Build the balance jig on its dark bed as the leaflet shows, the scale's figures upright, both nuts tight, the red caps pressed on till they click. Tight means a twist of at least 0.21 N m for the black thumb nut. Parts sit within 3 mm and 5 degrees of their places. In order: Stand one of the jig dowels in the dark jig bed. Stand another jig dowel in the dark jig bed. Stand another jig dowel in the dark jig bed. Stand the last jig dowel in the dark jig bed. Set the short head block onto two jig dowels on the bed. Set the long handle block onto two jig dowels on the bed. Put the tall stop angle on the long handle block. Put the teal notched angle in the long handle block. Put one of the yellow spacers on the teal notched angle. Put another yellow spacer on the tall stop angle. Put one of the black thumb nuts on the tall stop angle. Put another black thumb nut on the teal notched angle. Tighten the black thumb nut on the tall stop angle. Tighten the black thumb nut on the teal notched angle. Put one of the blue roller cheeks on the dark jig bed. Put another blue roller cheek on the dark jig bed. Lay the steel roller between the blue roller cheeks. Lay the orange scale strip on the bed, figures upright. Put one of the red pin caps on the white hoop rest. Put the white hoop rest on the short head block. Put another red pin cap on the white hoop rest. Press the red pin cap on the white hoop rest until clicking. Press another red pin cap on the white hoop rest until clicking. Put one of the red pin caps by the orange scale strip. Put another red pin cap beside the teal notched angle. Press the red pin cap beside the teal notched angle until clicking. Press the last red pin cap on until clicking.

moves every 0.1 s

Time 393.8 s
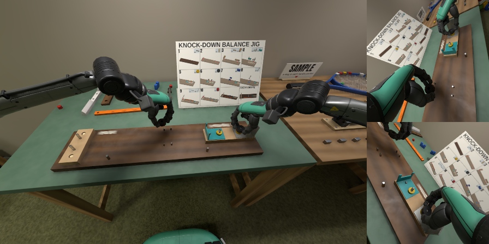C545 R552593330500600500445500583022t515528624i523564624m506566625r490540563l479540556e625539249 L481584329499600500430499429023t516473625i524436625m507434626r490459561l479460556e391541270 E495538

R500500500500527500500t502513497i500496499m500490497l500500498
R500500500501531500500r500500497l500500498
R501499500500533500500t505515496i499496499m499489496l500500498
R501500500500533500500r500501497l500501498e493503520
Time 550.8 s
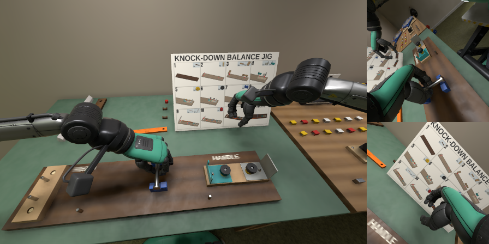C545 R546581330500600500471499596030t515524624i524570625m507569625r490540566l479539559e623537256 L481594290499600501401500489005t515463623i523443625m506443625r490458556l478459551e381532256 E495538

hold
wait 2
L500500500
L500501500
L501501499
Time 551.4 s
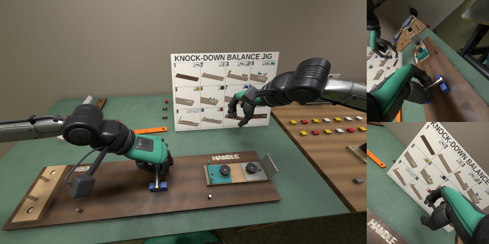C545 R546581330500600500471499596030t515524624i524570625m507569625r490540566l479539559e623537256 L481595290499600502401499489005t515463623i523443625m506443625r490458556l478459551e381533257 E495538

L501501499
L500502499
L500502500
L500501500
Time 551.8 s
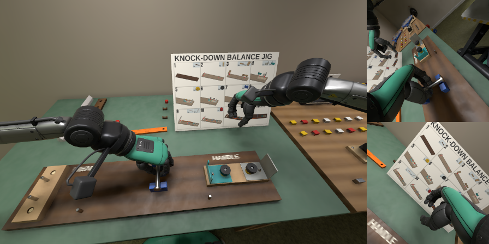C545 R546581330500600500471499596030t515524624i524570625m507569625r490540566l479539559e623537256 L481596290499600502401499489005t515463623i523443625m506443625r490458556l478459551e381533257 E495538

hold
L500500499
hold
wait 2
L500501500
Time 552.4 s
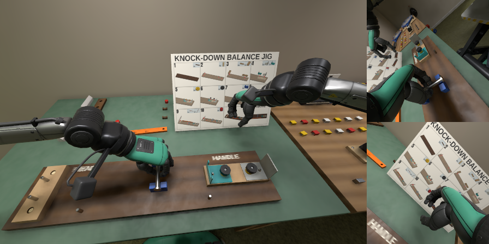C545 R546581330500600500471499596030t515524624i524570625m507569625r490540566l479539559e623537256 L481596289499600502401499489005t515463623i523443625m506443625r490458556l478459551e381533257 E495538

hold
L500502500
L500502500
L499503500499500500500
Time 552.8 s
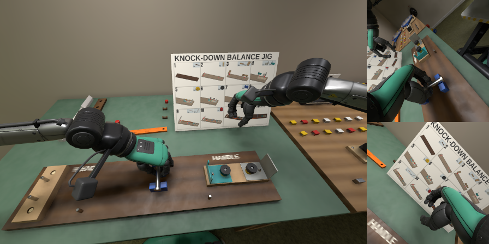C545 R546581330500600500471499596030t515524624i524570625m507569625r490540566l479539559e623537256 L481597289499600502401499489000t515456621i523447624m505447623r490458556l478459551e381534257 E495538

L499503500t502490496r500499499
Li499504499
L500501500t500509503i501495501m501495502r500502510l501502509
Lt500503501i500499500m501498501r500502509l501502508
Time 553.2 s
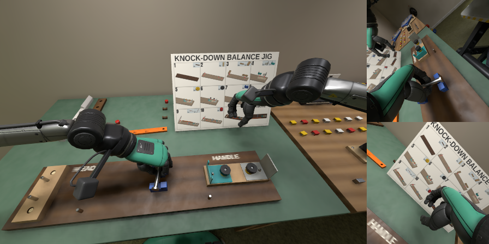C545 R546581330500600500471499596030t515524624i524570625m507569625r490540566l479539559e623537256 L481599289499600501401499489000t515455621i523446624m505447623r490458557l478459552e381534257 E495538

Lt501497499i500502499m500501500r500501505l500501504
Lt501491497i499505499m500505499r500500497l500500498
Lt501491497i499505499m500505498r500500497
L500499500500499499500t501493498r500500497l501499498
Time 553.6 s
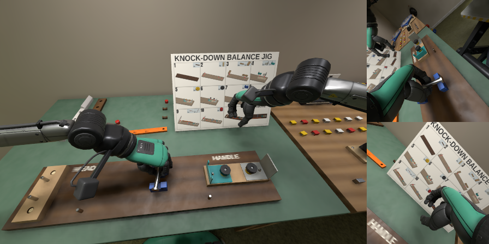C545 R546581330500600500471499596030t515524624i524570625m507569625r490540566l479539559e623537256 L481599289499600501401499489000t515456622i523446624m506447624r490459561l479461556e381534257 E495538

L499499500500494499500t501495499i500504499m500502499r500500497l501499498e498496496
L498499500500490500500t500497499i500503499l501499498
L499498500500492500500t500498499i500502499m500501500r500499497l500500498
Lt500501500i500501500m500500501l500500498
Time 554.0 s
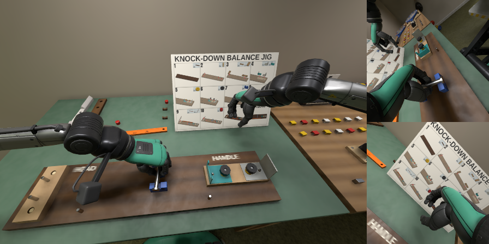C545 R546582330500600500471499596030t515524624i524570625m507569625r490540566l479539559e623538257 L481599290500600501402500479000t515456622i523446624m506447624r490459558l479460553e380533256 E495538

Lt500501501i500500501m500499501l500499499
Lt500502501r500499501l500500501
L500500500500499500500t500502501r500500503l500500502
L499500500498495500500r500501504l500501503
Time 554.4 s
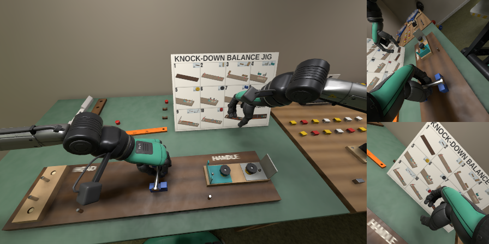C545 R546582330500600500471499596030t515524624i524570625m507569625r490540566l479539559e623537256 L481599290500600501403500478000t515459623i523445626m506446625r490458558l479459553e380533256 E495538

L498500500497491500500r500501504l500501503
L499500501498493500500t500502500i500499499m500498500l500501503
Lt500501501m500500501r500500502
Lr500500502l500500502
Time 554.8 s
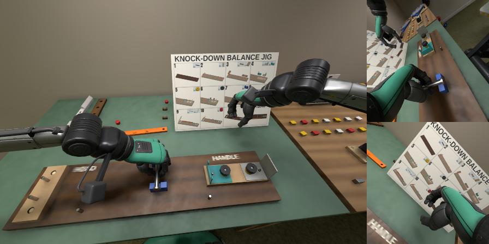C545 R546582330500600500471499596030t515524624i524570625m507569625r490540566l479539559e623538257 L480599290500600498405499469000t515461624i523445625m506445625r490459562l478461557e380533255 E495538

Lm500501500
Li500501501
Lr500500501
L501500499500501500500
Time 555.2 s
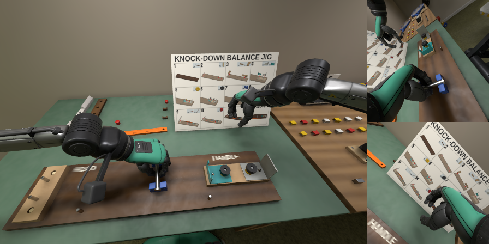C545 R546582330500600500471499596030t515524624i524570625m507569625r490540566l479539559e623538257 L480599290500600498405499469001t515461625i524444626m506445625r490459564l478460558e380533255 E495538

hold
L502500500499501500500
Ll501500501
L501501500500501500500
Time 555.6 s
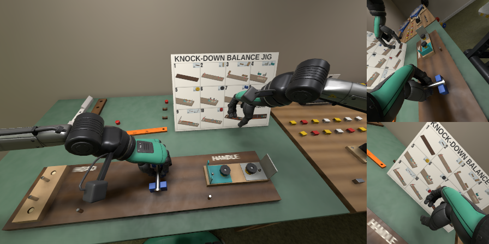C545 R546582330500600500471499596030t515524624i524570625m507569625r490540566l479539559e623538257 L481599290500600497404499471001t515462625i524444626m506445625r490459565l479460558e381533256 E495538

L500502500
L500502499
L500501499
L500501499
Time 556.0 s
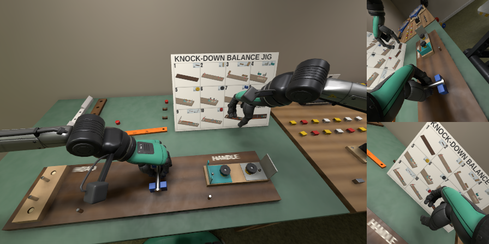C545 R546582330500600500471499596030t515524624i524570625m507569625r490540566l479539559e623538257 L481600290500600498404499471001t515462625i524445626m506445625r490459565l479460559e381534256 E495538

hold
L499501500
hold
hold
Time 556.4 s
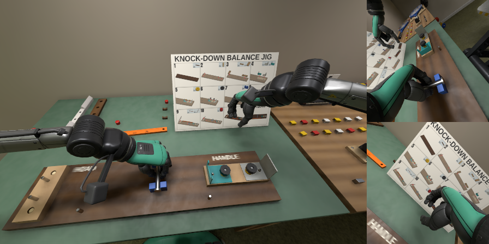C545 R546582330500600500471499596030t515524624i524570625m507569625r490540566l479539559e623538257 L481600290500600497404499471001t515462625i524445626m506445625r490459565l479460559e381534256 E495538

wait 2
Lt500501500
Li500499500m500499500
Lt500502500i500498500m500498500
Lt500503500i500497500m500497500
Lt500503500i500496500m500497500
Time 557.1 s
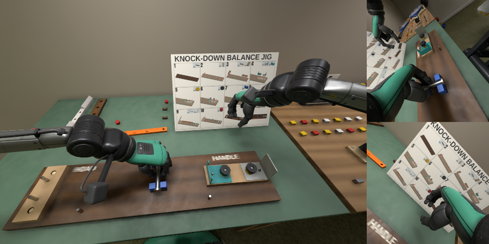C545 R546582330500600500471499596030t515524624i524570625m507569625r490540566l479539559e623537257 L481600290500600497404499471005t515463625i524443626m506443625r490459565l479460559e381534256 E495538

Lt500508500i500492500m500492500
Lt500512500i500488500m500487500r500500501
Lt500512500i500488500m500488500
hold
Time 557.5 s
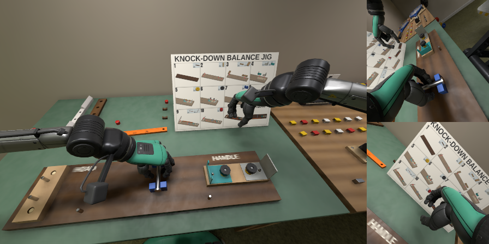C545 R546582330500600500471499596030t515524624i524570625m507569625r490540566l479539559e623538257 L481600290500600498404499471028t515474625i524432626m507431625r490459565l479460559e381534256 E495538

hold
hold
hold
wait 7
L501496500
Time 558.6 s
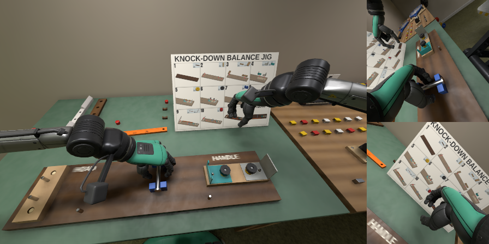C545 R546582330500600500471499596030t515524624i524570625m507569625r490540566l479539559e623538257 L481600290500600497404499471034t515478625i524428626m507428625r490459566l479460559e381534256 E495538

L501493500
L500489500
L499486500
L500485500
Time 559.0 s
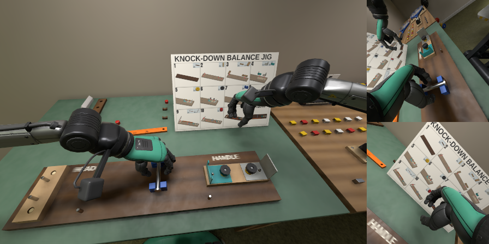C545 R546582330500600500471499596030t515524624i524570625m507569625r490540566l479539559e623538257 L481595290500600498404499471034t515478625i524428626m507428625r490459566l479460559e380533256 E495538

L501485500
L501485499
L500486500
L500489500
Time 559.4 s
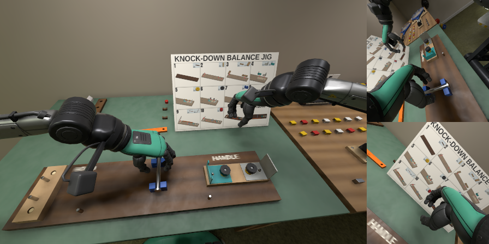C545 R546582330500600500471499596030t515524624i524570625m507569625r490540566l479539559e623538257 L481589290500600498404499471034t515478625i524428626m507428625r490459566l479460559e380531255 E495538

L500492499
hold
hold
hold
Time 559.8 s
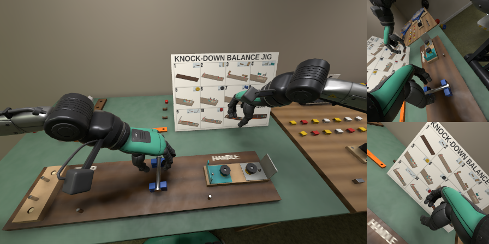C545 R546582330500600500471499596030t515524624i524570625m507569625r490540566l479539559e623538257 L481588290500600498404499471034t515478625i524428626m507428625r490459566l479460559e380530255 E495538

L495499504500496500500
L490498507500492500500
L485498510501489500500e495497487
L482497512501486501500
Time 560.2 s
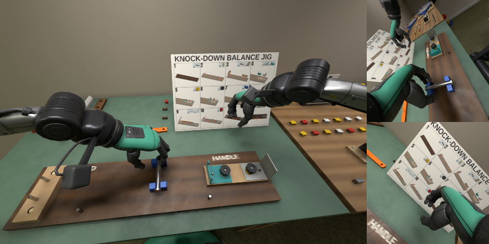C545 R546582330500600500471499596030t515524624i524570625m507569625r490540566l479539559e623538257 L477588293500600498408499460034t515478625i524428626m507428625r490459566l479460559e378530251 E495538

L480496514501484501500
L480497515500484500500
L480497515500484500500
L479497515501484501500
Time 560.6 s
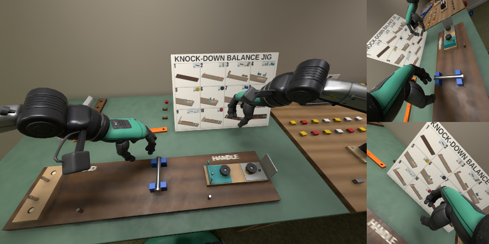C545 R546582330500600500471499596030t515524624i524570625m507569625r490540566l479539559e623538257 L468586299500600498421499439034t515478625i524428626m507428625r490459566l479460559e375531244 E495538

L479497515501484501500
L479498516501483501500
L480500516501483500500
L481502516501484500500
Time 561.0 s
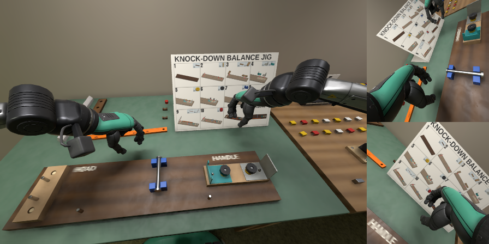C545 R546582330500600500471499596030t515524624i524570625m507569625r490540566l479539559e623538257 L459586306500600499438500422034t515478625i524428626m507428625r490459566l479460559e374532240 E495538

L482504517500484501500
L482505518500484501500
L482506518500484500500
L483507518501483500500
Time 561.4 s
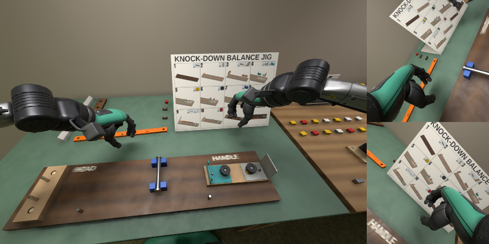C545 R546582330500600500471499596030t515524624i524570625m507569625r490540566l479539559e623538257 L451588314500600499458499409034t515478625i524428626m507428625r490459566l479460559e374533239 E495538

L483507518501483501500
L483507517500484501500t500501500m500499500
L483507518500484500500e502497507
L483507518500484500500
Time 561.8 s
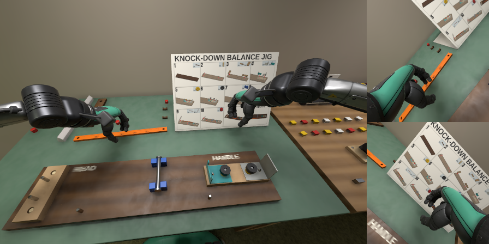C545 R546581330500600500471499596030t515524624i524570625m507569625r490540566l479539559e623537256 L444591321500600499481499402035t515478625i524428626m507428625r490459566l479460559e374532242 E495538

L483507518501483501500
L483507518501483501500
L482507518500484500500
L482508518500485500500
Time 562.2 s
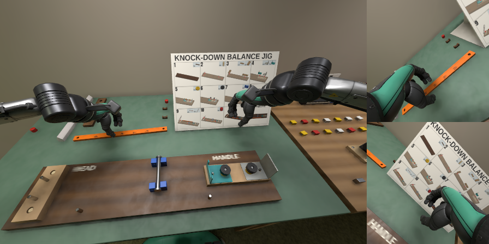C545 R546581330500600501471499596030t515524624i524570625m507569625r490540566l479539559e623537256 L437594329500600499505499400035t515478625i524428626m507428626r490459566l479460559e376532246 E495538

L485513516500488500500
L489517513500492501500
L493517509500496501500
L495514506
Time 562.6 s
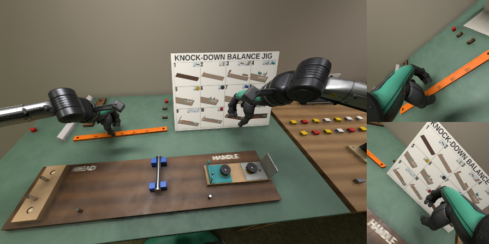C545 R546581330500600500471499596030t515524624i524570625m507569625r490540566l479539559e623537256 L432601334499600499515499401035t515479625i524428626m507428626r490459566l479460559e377534249 E495538

L498508503
L499503501
hold
hold
L501501499
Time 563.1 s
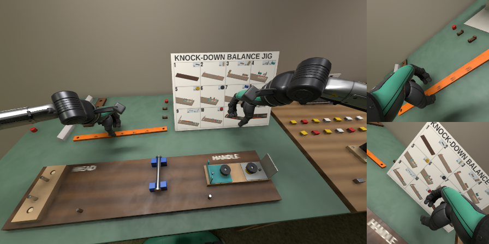C545 R546581330500600500471499596030t515524624i524570625m507569625r490540566l479539559e623537256 L432602334499600499515499401035t515479625i524428626m507428626r490459566l479460559e378534250 E495538

L501503499501499499500m500501500
L501506499
L500508499t500499500i500501500
L500508499
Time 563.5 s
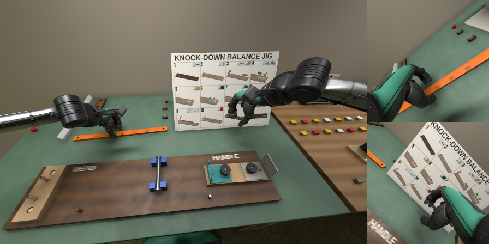C545 R546581330500600500471499596030t515524624i524570625m507569625r490540566l479539559e623537256 L432605334500600500516500401035t515478625i524428626m507428625r490459566l479460559e378535250 E495538

L500508500
L500506500
L501504500
hold
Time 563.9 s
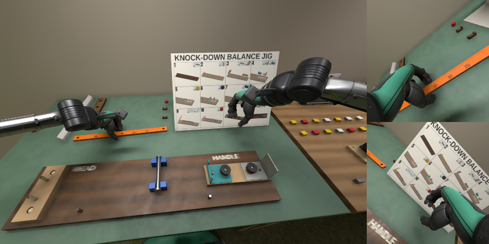C545 R546581330500600500471499596030t515524624i524570625m507569625r490540566l479539559e623537256 L432607334500600500516500401034t515478625i524429626m507428625r490459566l479460559e378536251 E495538

L500500500
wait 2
Lt500496500i500504500m500503500
Lt500494500i500506500m500505500
Lt500494500i500506500m500505500
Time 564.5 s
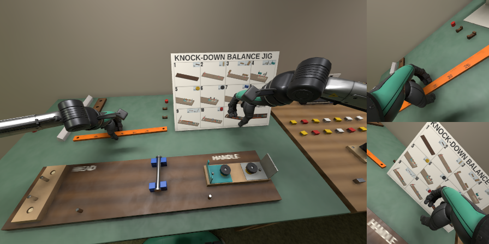C545 R546581330500600500471499596030t515524624i524570625m507569625r490540566l479539559e623537256 L432608334500600500516500401030t515476625i524431626m507430625r490459566l479460559e378536251 E495538

Lt500494500i500506500m500506500
Lt500495500m500505500
Lt501494498i500504499m500503499
Lt501488496i499506498m500504498r500500498l500500498
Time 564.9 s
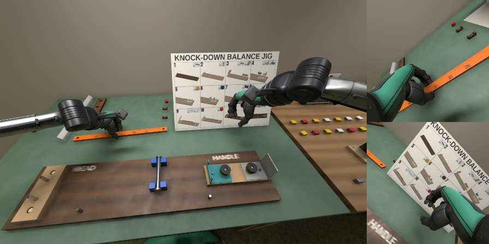C545 R546581330500600500471499596030t515524624i524570625m507569625r490540566l479539559e623537256 L432608334500600500516500401019t515471625i524436626m507436626r490459566l479460559e378536251 E495538

Lt501485495i499507497m499505497r500500497
Lt501488497l500500497
Lt501486495i499508497m499506497r500500497
Lt502484494i499509497m500507497r500500497l500500498
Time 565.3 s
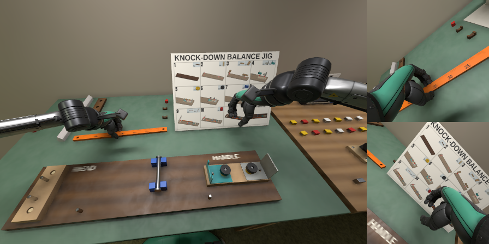C545 R546581330500600500471499596030t515524624i524570625m507569625r490540566l479539559e623537256 L432608334500600500516500401017t515469624i524437625m506436625r490459562l479460556e378536251 E495538

Lt502483494l500500498
Lt502480494i498511497m500508497r500500497l500499498
Lt502479494m500509497l500499498
Lt503479493i498512497r500499497l500499498
Lt503481494i498511497l500499498
